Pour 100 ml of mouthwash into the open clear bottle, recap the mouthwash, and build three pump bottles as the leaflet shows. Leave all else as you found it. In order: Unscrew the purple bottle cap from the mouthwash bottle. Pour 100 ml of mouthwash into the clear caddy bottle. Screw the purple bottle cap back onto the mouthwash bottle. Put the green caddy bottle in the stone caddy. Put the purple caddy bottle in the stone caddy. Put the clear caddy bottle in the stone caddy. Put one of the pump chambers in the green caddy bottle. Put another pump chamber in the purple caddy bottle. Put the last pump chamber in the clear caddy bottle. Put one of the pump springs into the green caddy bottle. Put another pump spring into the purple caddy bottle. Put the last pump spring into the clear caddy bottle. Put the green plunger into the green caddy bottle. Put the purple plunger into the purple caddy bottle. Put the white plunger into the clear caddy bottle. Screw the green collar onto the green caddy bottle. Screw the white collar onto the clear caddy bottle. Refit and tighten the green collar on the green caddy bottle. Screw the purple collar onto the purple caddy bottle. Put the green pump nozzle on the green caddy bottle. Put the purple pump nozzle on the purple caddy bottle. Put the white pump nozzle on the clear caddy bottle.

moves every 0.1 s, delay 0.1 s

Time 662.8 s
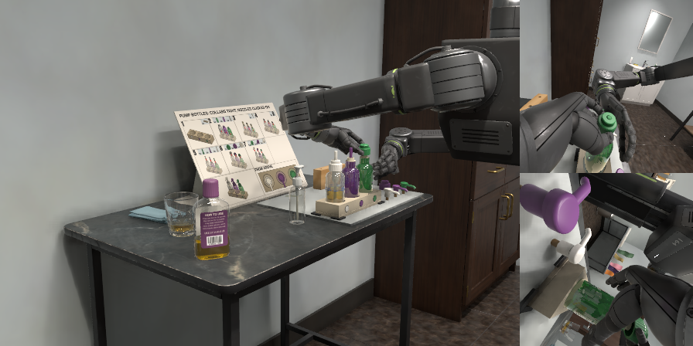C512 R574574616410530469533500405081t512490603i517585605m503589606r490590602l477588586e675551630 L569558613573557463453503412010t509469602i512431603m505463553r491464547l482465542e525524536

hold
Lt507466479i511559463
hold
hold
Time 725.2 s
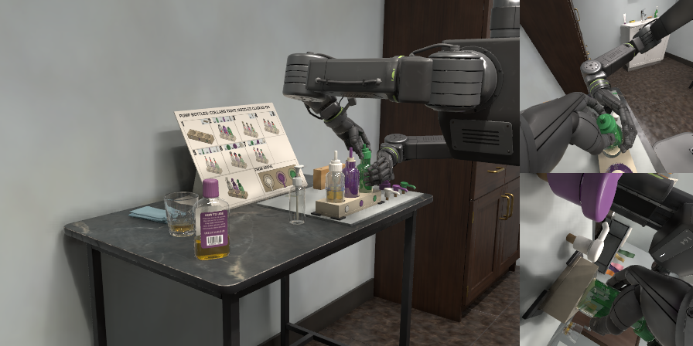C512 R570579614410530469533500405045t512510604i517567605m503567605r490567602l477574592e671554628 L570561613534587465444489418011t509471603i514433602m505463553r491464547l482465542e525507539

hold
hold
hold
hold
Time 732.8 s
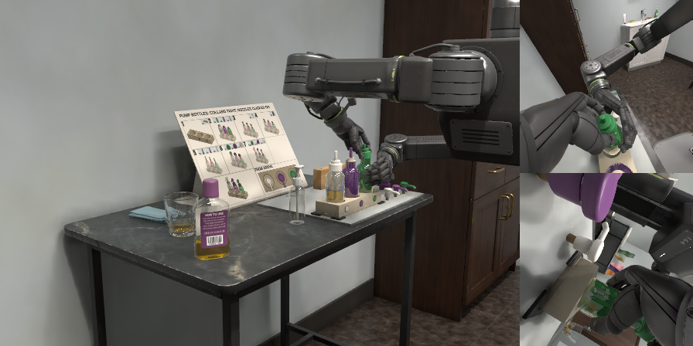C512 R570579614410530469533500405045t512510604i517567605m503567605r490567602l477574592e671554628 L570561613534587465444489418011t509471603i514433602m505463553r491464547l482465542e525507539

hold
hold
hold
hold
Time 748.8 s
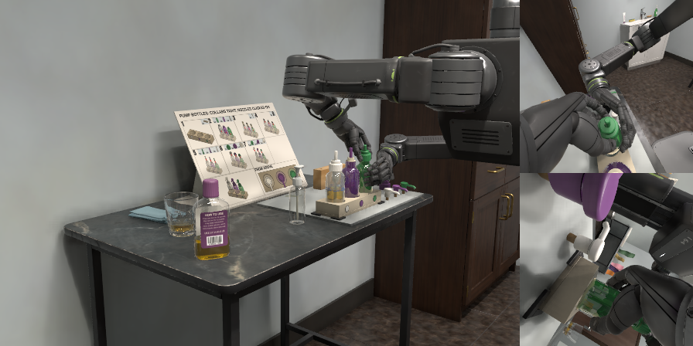C512 R570579614410530469533500405045t512511604i518568605m503569606r489571603l477574592e671554628 L570562612533587465444488418015t506479604i517439605m505463553r491464547l482465542e525508539

hold
hold
hold
hold
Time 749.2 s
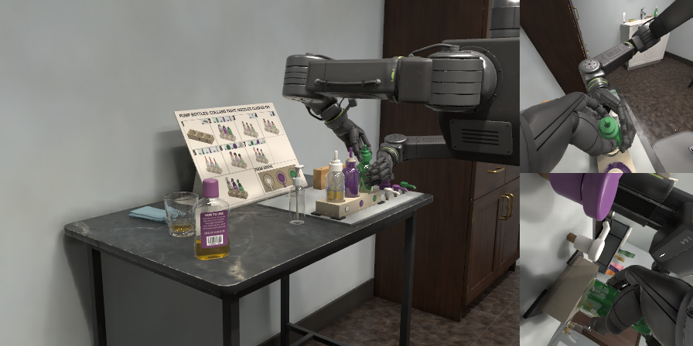C512 R570579614410530469533500405045t512511604i518568605m503569606r489571603l477574592e671554628 L570562612533587465444488418015t506479604i517439605m505463553r491464547l482465542e525508539

hold
hold
hold
hold
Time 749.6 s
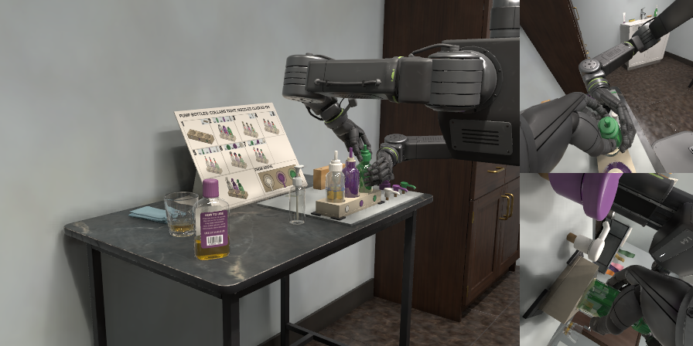C512 R570579614410530469533500405045t512511604i518568605m503569606r489571603l477574592e671554628 L570562612533587465444488418015t506479604i517439605m505463553r491464547l482465542e525508539

hold
hold
hold
hold
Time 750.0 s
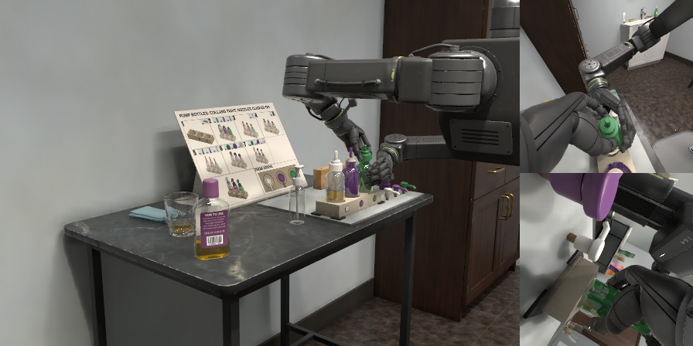C512 R570579614410530469533500405045t512511604i518568605m503569606r489571603l477574592e671554628 L570562612533587465444488418015t506479604i517439605m505463553r491464547l482465542e525508539

hold
hold
hold
hold
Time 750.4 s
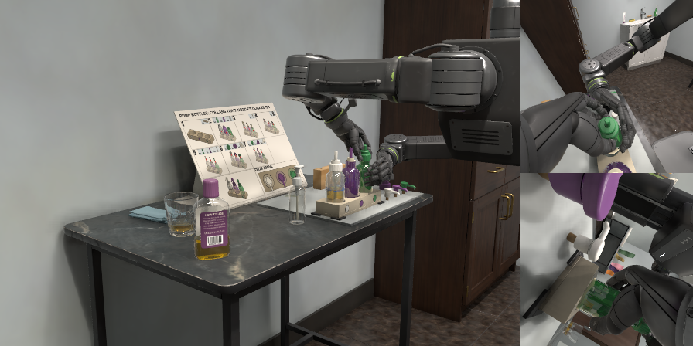C512 R570579614410530469533500405045t512511604i518568605m503569606r489571603l477574592e671554628 L570562612533587465444488418015t506479604i517439605m505463553r491464547l482465542e525508539

hold
hold
hold
Lt499500500i500497500
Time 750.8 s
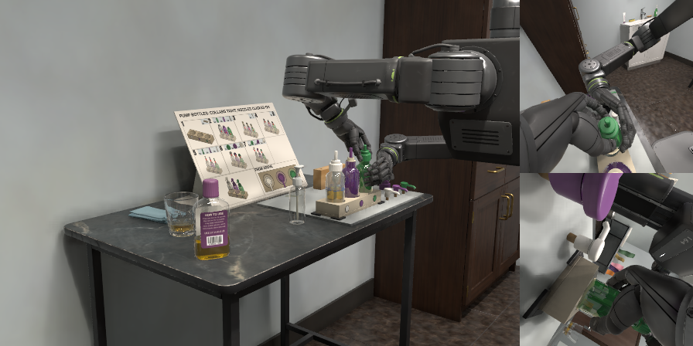C512 R570579614410530469533500405045t512511604i518568605m503569606r489571603l477574592e671554628 L570562612533587465444488418015t506479604i517439605m505463553r491464547l482465542e525508539

Lt500499500i499484500
Lt500499500i498476499
Li499476497
Li501491499
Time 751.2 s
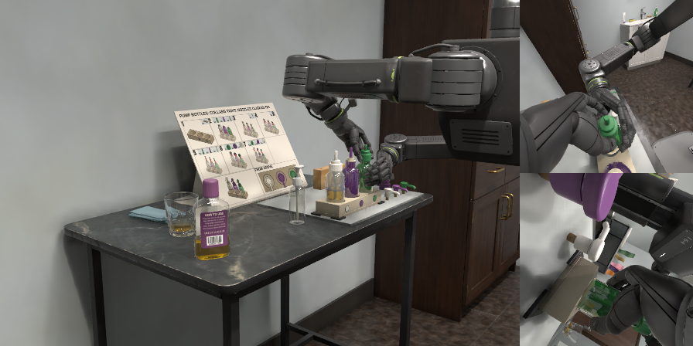C512 R570579614410530469533500405045t513511604i518568605m503568606r489570603l477574592e671554628 L570562612533587464444488418026t506478604i515417604m505463553r491464547l482465542e525508539

Lt500501500i502503501
Li502507502
Li501506501
hold
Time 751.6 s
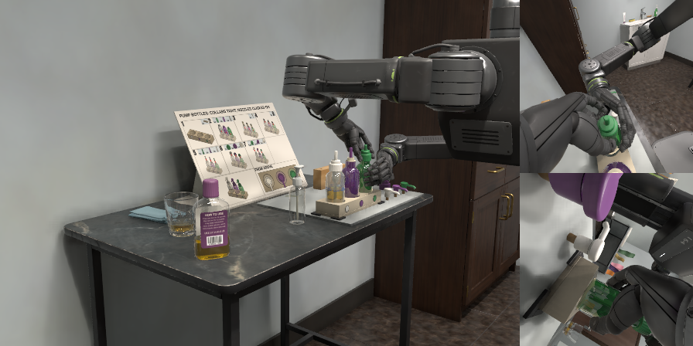C512 R570579614410530469533500405045t513511604i518568605m503568606r489570603l477574592e671554628 L570562612533587465444488418025t506479604i517420605m505463553r491464547l482465542e525508539

hold
hold
hold
hold
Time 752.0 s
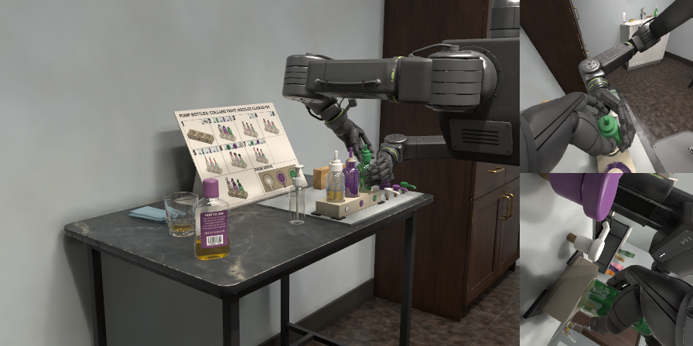C512 R570579614410530469533500405045t513511604i518568605m503568606r489570603l477574592e671554628 L570562612533587465444488418024t506479604i517421605m505463553r491464547l482465542e525508539

hold
hold
hold
hold
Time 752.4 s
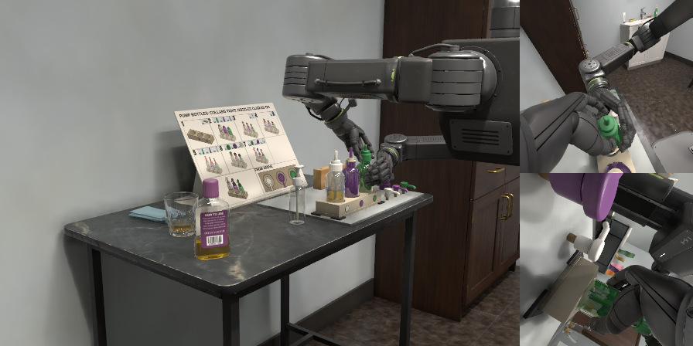C512 R570579614410530469533500405045t513511604i518568605m503568606r489570603l477574592e671554628 L570562612533587465444488418024t506479604i517421605m505463553r491464547l482465542e525508539

hold
hold
hold
hold
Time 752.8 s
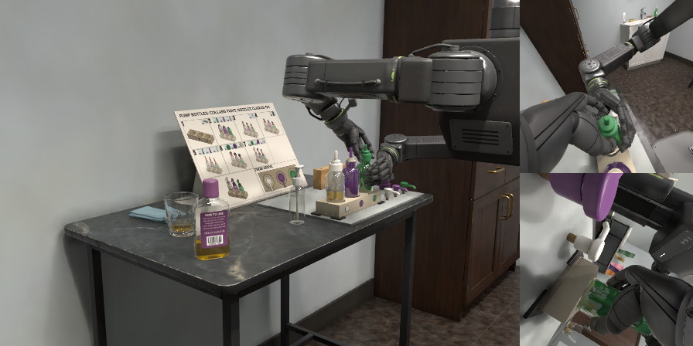C512 R570579614410530469533500405045t513511604i518568605m503568606r489570603l477574592e671554628 L570562612533587465444488418024t506479604i517421605m505463553r491464547l482465542e525508539

hold
hold
hold
hold
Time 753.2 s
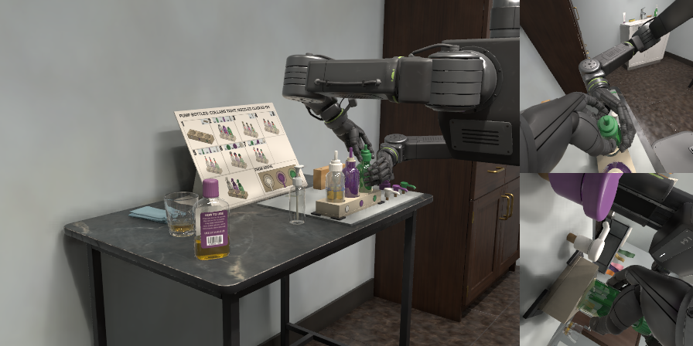C512 R570579614410530469533500405045t513511604i518568605m503568606r489570603l477574592e671554628 L570562612533587465444488418024t506479604i517421605m505463553r491464547l482465542e525508539

hold
hold
hold
hold
